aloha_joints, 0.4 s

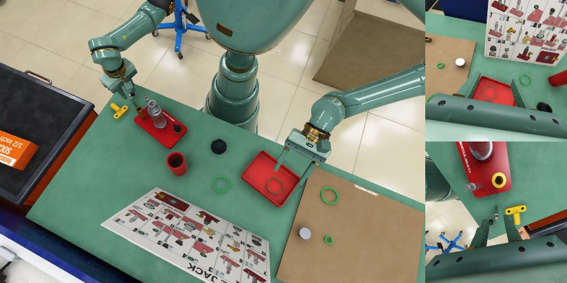R joints 20 3 -9 87 138 132 -127, 437 -215 100, 0 0 -100, 100 -5 0, 33. L joints 33 83 -79 121 6 -49 -70, 391 406 179, 74 7 -67, 9 -100 0, 67. Torso joints 548. Base. Camera 660 321 853, -30 -21 -93, -58 81 1
[0.579, 1.442, -1.378, 2.109, 0.102, -0.853, -1.219, 0.61, 0.342, 0.060, -0.156, 1.514, 2.404, 2.302, -2.208, 0.30, 0.548, 0.000, 0.000, 0.000]

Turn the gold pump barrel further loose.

[0.579, 1.442, -1.378, 2.110, 0.103, -0.853, -1.219, 0.61, 0.350, 0.072, -0.169, 1.529, 2.398, 2.341, -2.218, 0.30, 0.548, 0.000, 0.000, 0.000]
